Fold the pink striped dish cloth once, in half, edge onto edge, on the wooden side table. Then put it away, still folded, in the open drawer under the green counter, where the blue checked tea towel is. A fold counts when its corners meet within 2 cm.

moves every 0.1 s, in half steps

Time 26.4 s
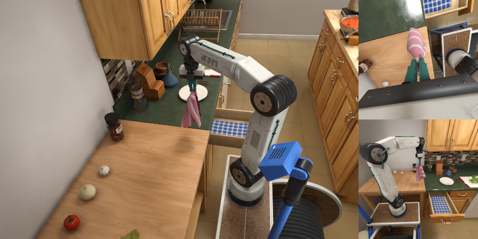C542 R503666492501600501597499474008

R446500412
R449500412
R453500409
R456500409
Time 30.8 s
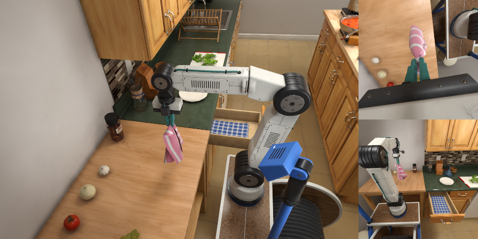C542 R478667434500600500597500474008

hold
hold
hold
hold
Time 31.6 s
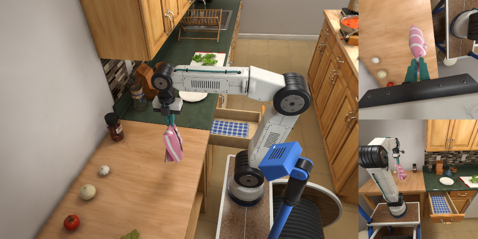C542 R478667434500600500597500474008

hold
hold
hold
hold
hold
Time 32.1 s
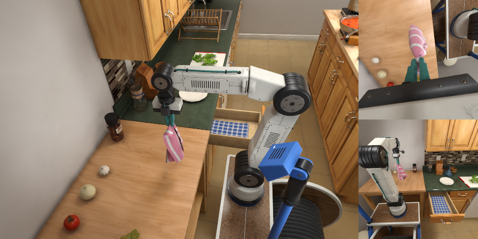C542 R478667434500600500597500474008

R487502508500508500500
R470504518500516500500
R454508529500524500500
R443512536500532500500
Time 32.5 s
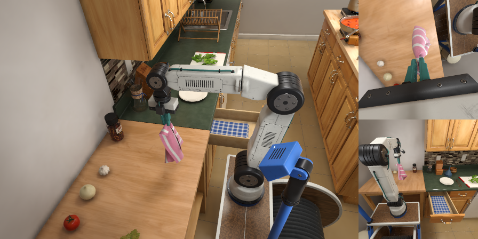C542 R472667438500600500593500464008

R438516540500536500500
R437514539500536500500
R437514539502536501500
R437514539502536501500
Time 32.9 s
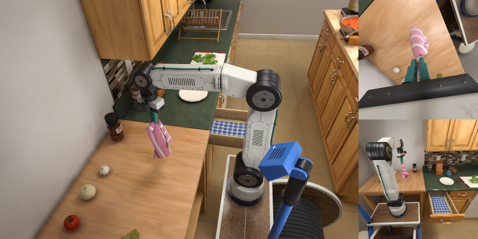C542 R458671446501600500579499439008

R437514539499534502500
R437516539499534502500
R438514537502536501500
R437514535502536501500
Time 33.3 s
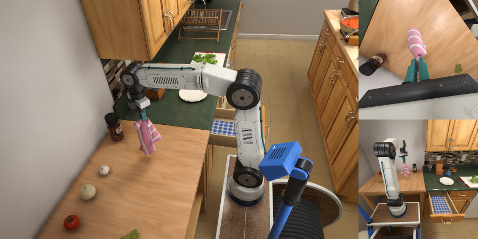C542 R443674455500600500560499420007

R435518523500536500500
R433522510500536500500
R431530484502534501500
R436536463502532501500
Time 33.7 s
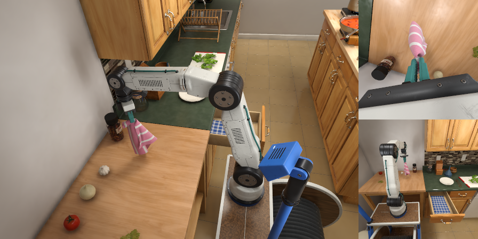C542 R428679456500600500535500406007

R455542467500524500500
R481548485499514502500
R515556513499500502500
R544560535500488500500
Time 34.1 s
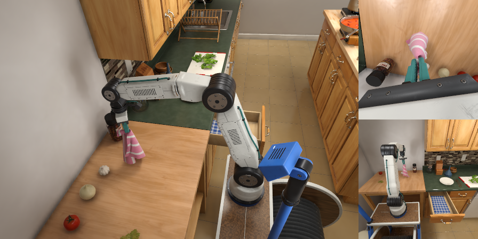C542 R424690453500600500525499403007

R559562548502482501500
R564564551502480501500
R569562552500480500500
R566564548500480500500
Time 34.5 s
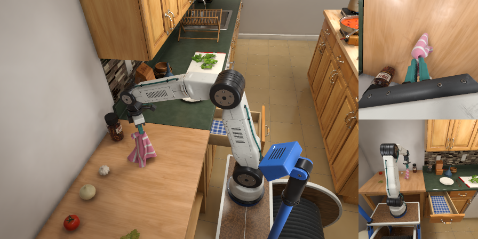C542 R438705465500600500539500408007

R565562535500478500500
R564560517500476500500
R562554484500472500500
R560552452501468498500
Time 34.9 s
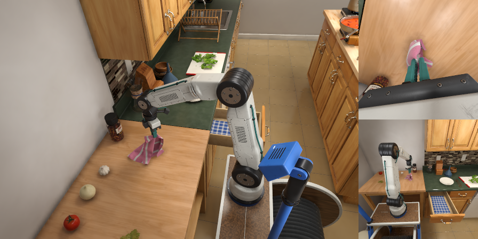C542 R452718468500600499555499417007

R560548434503468499500
R559548429500468500500
R558548426500466500500
R558548423500466500500
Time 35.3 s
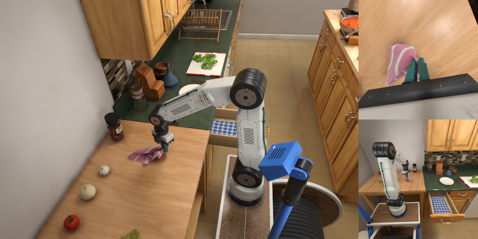C542 R465730452500600500575500434007

R558546423498468499500
R558548426498468499500
R557546428500468500500
R554542433500470500500
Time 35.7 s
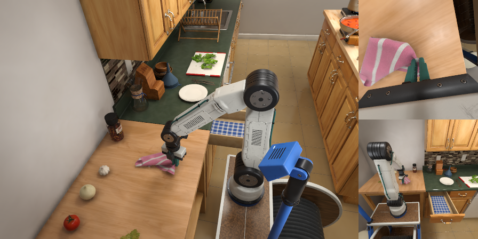C542 R478740436500600501589500455007

R541534448498476499500
R527522465497484501500
R515512481
R505502493500498500500
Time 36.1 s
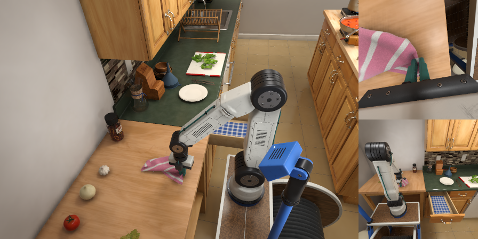C542 R485746428500600500594500467007

hold
R500500500
hold
hold
R496480502
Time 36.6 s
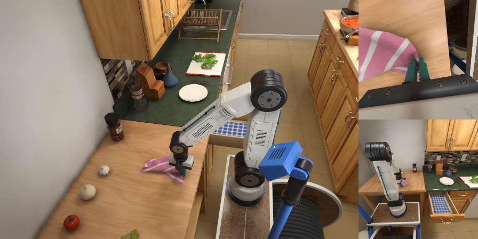C542 R485746427500600500594500467007

R491460506498498499500
R484440509
R480426511500498500500
R480412511
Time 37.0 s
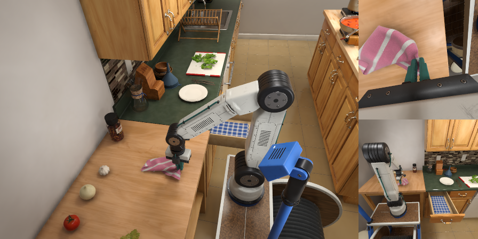C542 R482733429500600500595500468007

R479408512500498500500
R482406512500496500500
R486406513
R492402512500498500500
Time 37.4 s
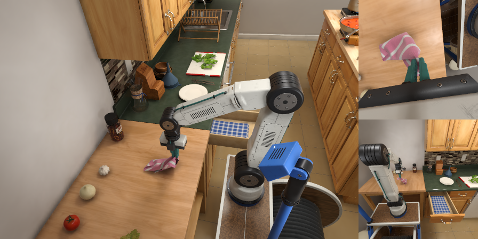C542 R478712432500600500595500470007

R498404511501498498500
R503404509501498498500
R506404509498496499500
R512404508
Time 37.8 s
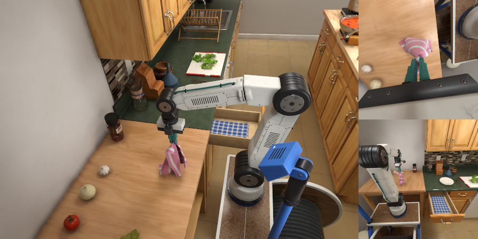C542 R479690434500600499596500472007

R513406509500498500500
R512416508
R511430505501498498500
R508448506
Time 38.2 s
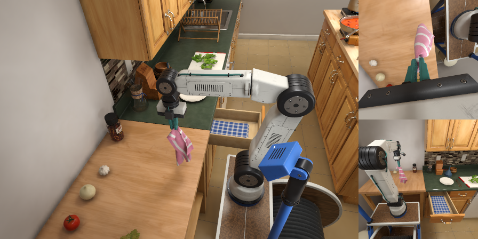C542 R481671435500600500597500474007

R505464503
R502482501
hold
hold
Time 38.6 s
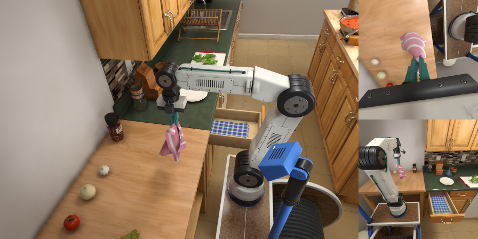C542 R482666436500600500597500474007

hold
hold
hold
hold
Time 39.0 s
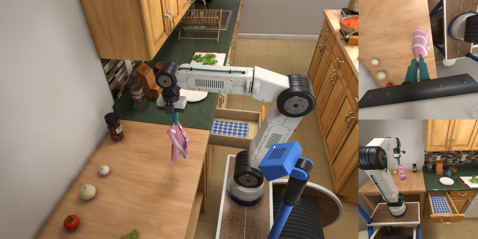C542 R482666436500600500597500474007

hold
hold
hold
hold
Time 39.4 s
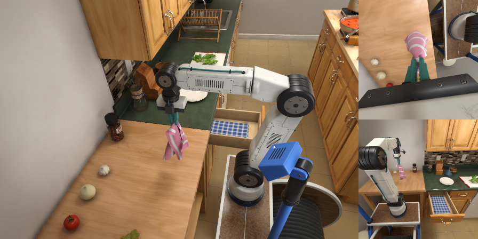C542 R482666436500600500597500474007

hold
hold
hold
hold
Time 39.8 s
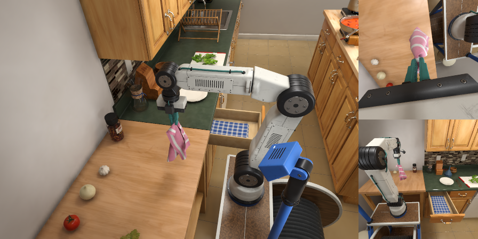C542 R482666436500600500597500474007

hold
hold
hold
hold
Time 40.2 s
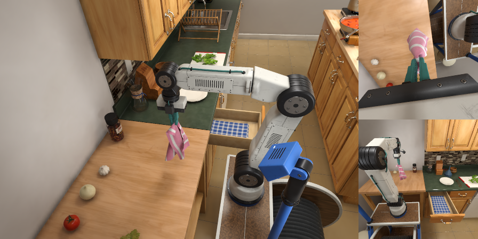C542 R482666436500600500597500474007

hold
hold
hold
hold
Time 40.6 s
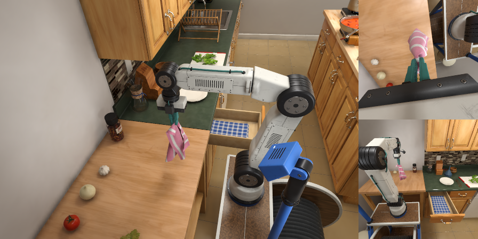C542 R482666436500600500597500474007

hold
hold
hold
hold
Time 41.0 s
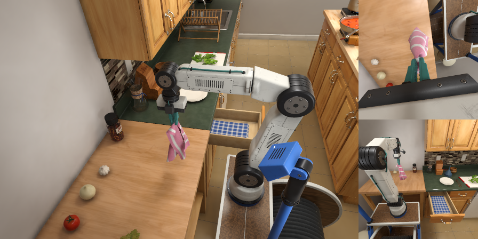C542 R482666436500600500597500474007

hold
hold
hold
hold
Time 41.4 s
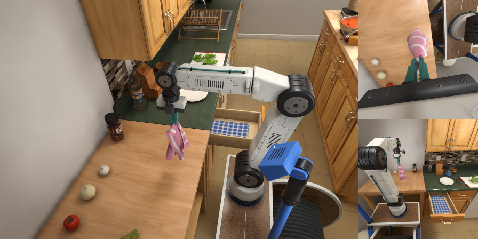C542 R482666436500600500597500474007

hold
hold
hold
hold
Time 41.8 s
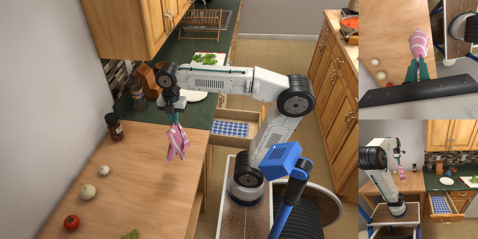C542 R482666436500600500597500474007

hold
hold
hold
hold
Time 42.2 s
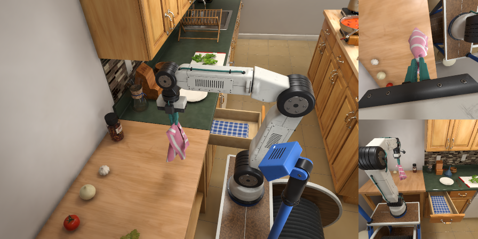C542 R482666436500600500597500474007

hold
hold
hold
hold
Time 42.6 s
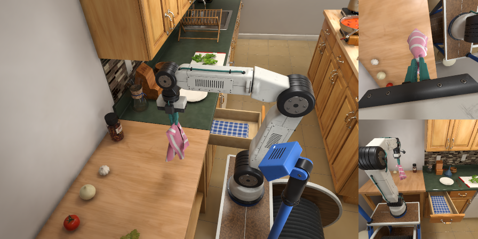C542 R482666436500600500597500474007

hold
hold
hold
hold
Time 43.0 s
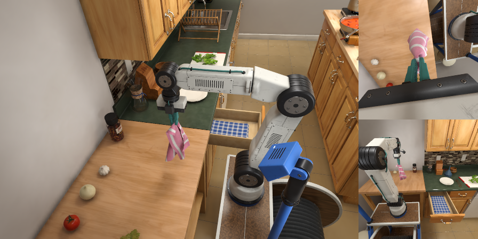C542 R482666436500600500597500474007

hold
hold
hold
hold
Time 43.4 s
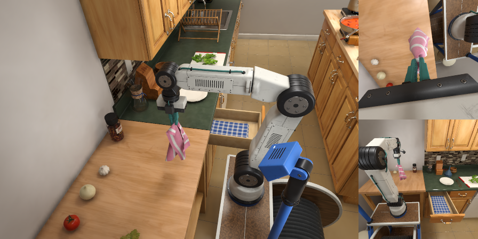C542 R482666436500600500597500474007

hold
hold
R516508516500494500500
R531520533500486500500
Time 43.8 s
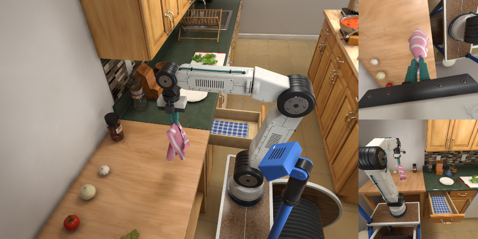C542 R483667437500600500597499476007

R535528544502484501500
R525536544502484501500
R491544523500488500500
R455550498500494500500
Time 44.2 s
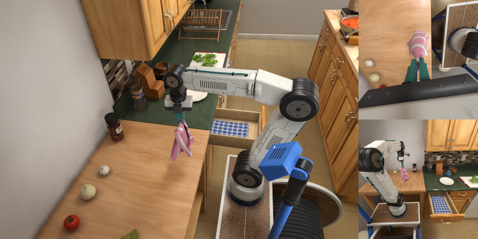C542 R487675445500600500599500487007

R430554481
R422556473
R420564472500500500500
R424568472
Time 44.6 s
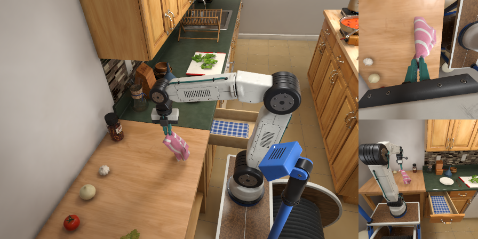C542 R471688440500600500599500488007

R426574473
R429574473
R428576474
R428576474
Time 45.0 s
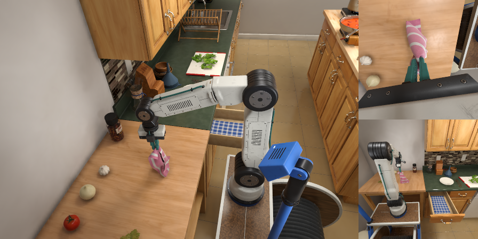C542 R455705434501600500599499488007

R429576476
R430576474
R429576473
R428576474
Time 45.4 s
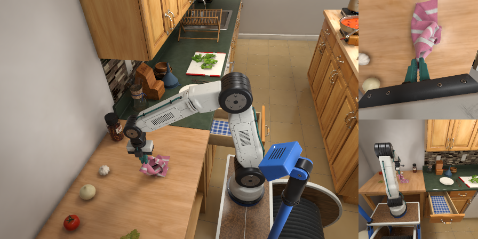C542 R439722428501600500599499488007

R429578476
R432576475
R438572477
R448566481
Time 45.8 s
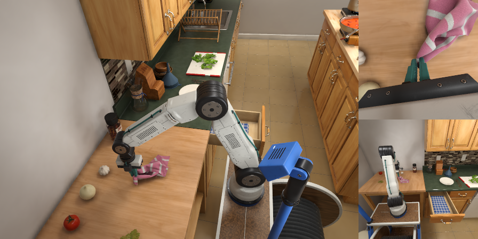C542 R424739423501600500599499488007

R463546487
R480526494
R492510497
hold
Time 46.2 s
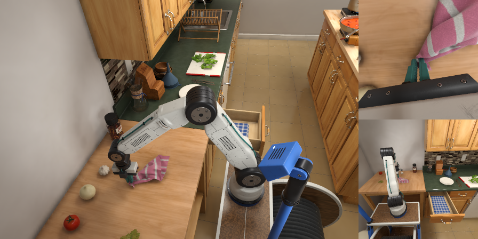C542 R419746421500600500599500488007

hold
R500500500
hold
hold
R500500500500500500523
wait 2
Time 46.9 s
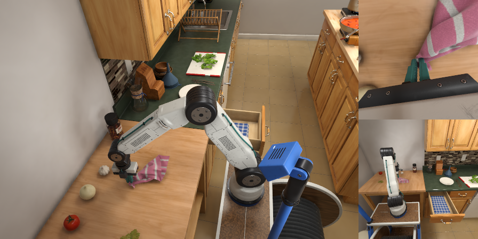C542 R419746421500600500599500488007

hold
hold
hold
R500498500
R500494500
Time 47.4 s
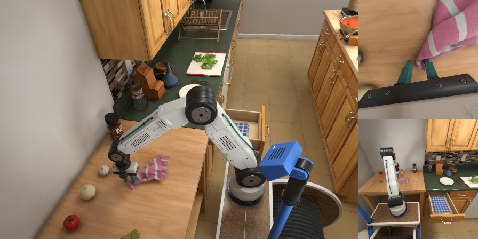C542 R419746421500600500599500488030

R500482500
R500464500
R509450501500504500488
R523440501500514500500
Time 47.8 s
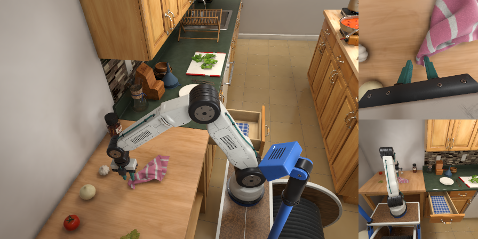C542 R420739421500600500599500487030

R545448502500530500500
R570472504500548500500
R584488505500558500500
R590492504500562500500
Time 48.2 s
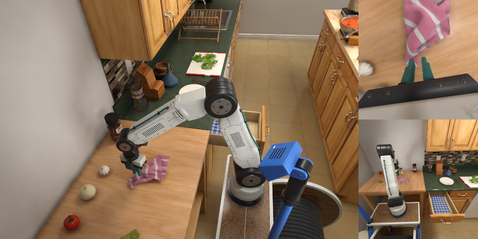C542 R434732422499600500589501455018

R589494505499560497500
R583494506499556497500
R568496503500548500500
R549496502500534500500
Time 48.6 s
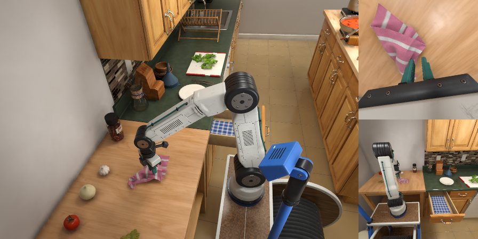C542 R452730423499600500562500422018

R529498500501520498500
R512498501
hold
R500500500
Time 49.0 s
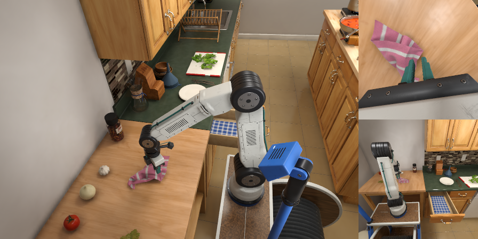C542 R455730423500600500555500416018

hold
R500510500
R503526499
R503540499
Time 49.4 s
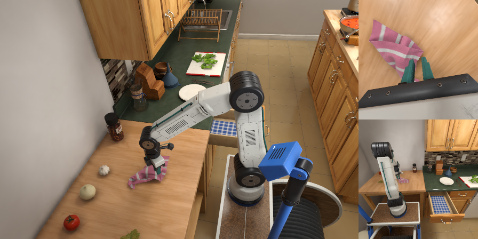C542 R456733423500600500555500417018

R501546498497502501500
R500544500
R502538501500500500500
R500534500
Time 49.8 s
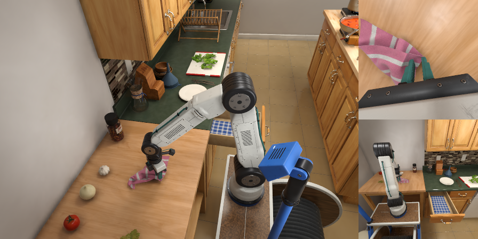C542 R456743423500600499555499416018

R500530500
R500522500
hold
hold
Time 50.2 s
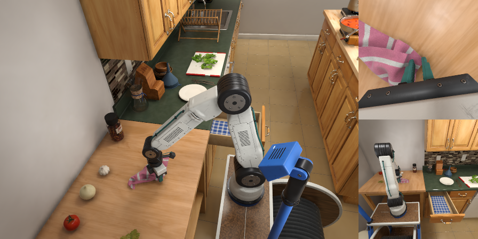C542 R456747423500600500555499416018

hold
hold
R500502500
R500506500
R500508500
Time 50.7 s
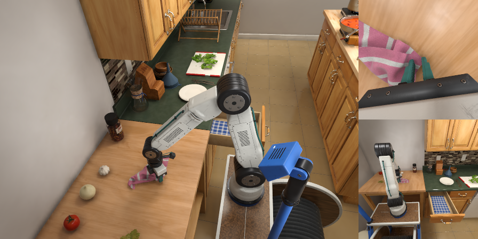C542 R456748423500600500555500416018

R500508500
R500508500
R501510498
hold
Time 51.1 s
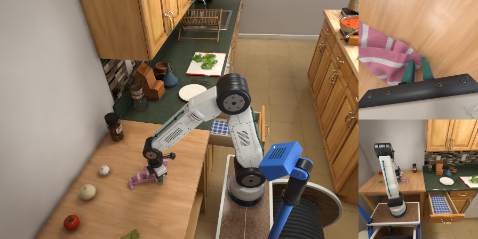C542 R456748423500600500555500416018

hold
R500510500498500499493
R499510502498500499491
R498510503501500498491
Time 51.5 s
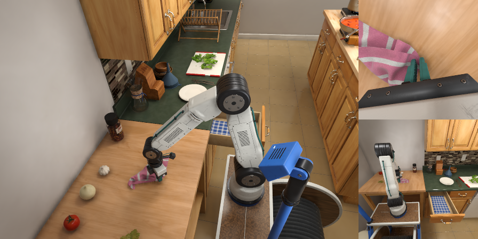C542 R455748423499600500555500416008

R499510504499500497495
R499510504498500499500
R499510504
R499510504
